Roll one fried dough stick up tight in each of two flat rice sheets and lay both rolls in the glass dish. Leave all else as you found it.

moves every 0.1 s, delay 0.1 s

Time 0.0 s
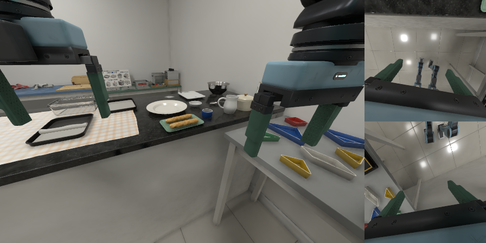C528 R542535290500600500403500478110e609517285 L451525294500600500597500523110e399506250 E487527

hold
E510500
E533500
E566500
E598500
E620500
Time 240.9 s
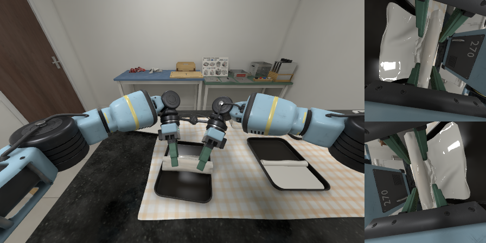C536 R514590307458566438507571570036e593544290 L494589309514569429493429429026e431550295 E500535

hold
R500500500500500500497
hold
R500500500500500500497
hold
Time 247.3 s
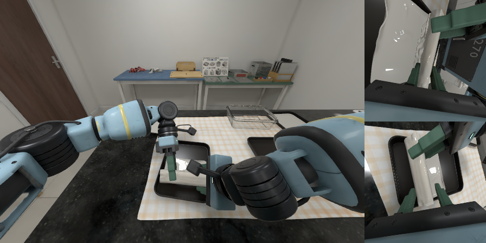C536 R514595301469580552509448585048e602521281 L493595301514568428493428431026e424553294 E500535

R500500500
R500500500500500500497
R501500500500500500508
R500500500500500500508
R500500500500500500508
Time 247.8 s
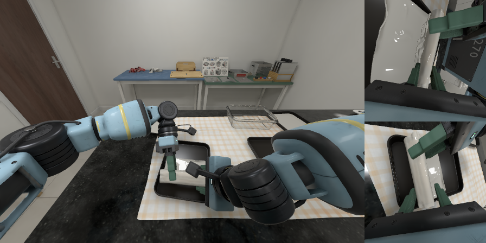C536 R514595301469579553508447584047e601522281 L493595301514568428493428431026e424553294 E500535

R500500500500500500508
R500500501500500500508
R500500501500500500508
R500500500500500500508
R500499500500500500508
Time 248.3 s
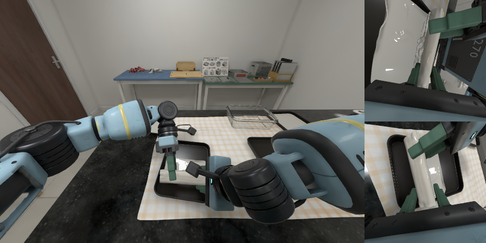C536 R513595302469579552508447585042e601522281 L493595301515568428494428431026e424553294 E500535

R500499500500500500508
R500500501500500500508
R500500501
R500500501500501500508
hold
hold
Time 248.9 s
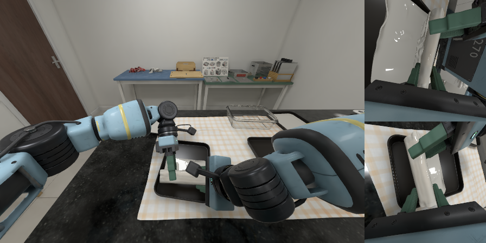C536 R513595301469579552508448585039e601522281 L493595301515568428494428431026e424553294 E500535

hold
L500499498500500500512
L500498497500500500522
L500496501
R500500499 L500495506
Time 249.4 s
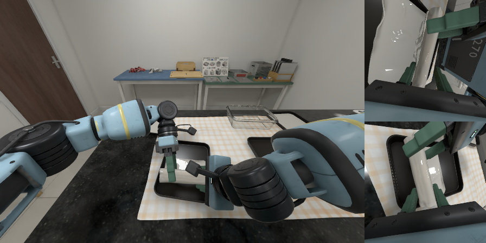C536 R514595302469579553509447585039e601522282 L493594300515568428494428431048e423553294 E500535

L499494507501500500500e503492500
L499494505504500500500
L499495504510500499500
L499497503515501499500
L499495504517501498500
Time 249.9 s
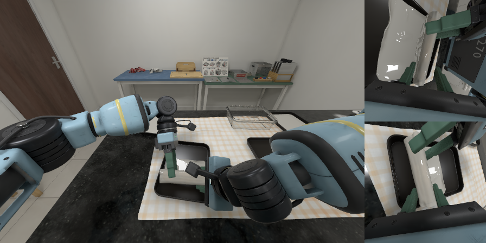C536 R513596302469579552509447585039e601522282 L493592303515575436493436424048e423550294 E500535

L499495504517500498500
L499497503517500498500
L499498502517500498500e484485495
L499498500517500498500
L500498497517500498500
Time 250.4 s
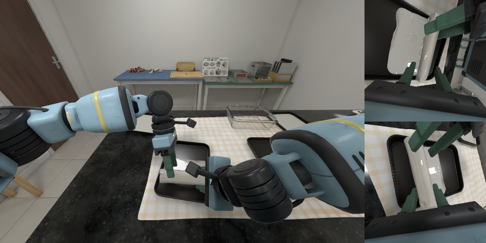C536 R514596302469579552509448585039e601522282 L492591305517591463491464407048e414542292 E500535

L501499496517500499500
L500499496517500499500
L500499497517500498500
L500500497517500498500e489488494
L499501497516500498500
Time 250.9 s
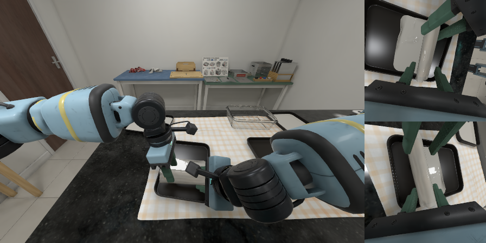C536 R513596302469579552509447585039e601522282 L492590303520598494490496401048e407537289 E500535

L499501496516500498500
L500502496517500499500
L500502497517500499500
L500501498517500498500
L500502499516500498500e498494498
